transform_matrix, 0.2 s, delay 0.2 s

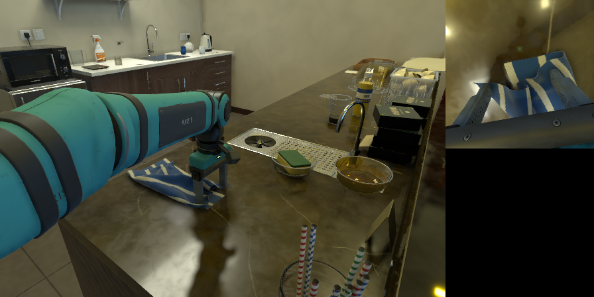R 738 247 14, 1 0 -100, -100 -1 -1, 87. Camera 286 -139 424, 71 55 -44, 61 -79 0
matrix: 0.009 -1.000 0.010 0.738 -1.000 -0.009 -0.001 0.247 0.001 -0.010 -1.000 0.014; gripper: 0.087

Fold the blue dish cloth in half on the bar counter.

matrix: 0.026 -1.000 0.017 0.734 -1.000 -0.026 0.002 0.246 -0.002 -0.017 -1.000 0.013; gripper: 0.088
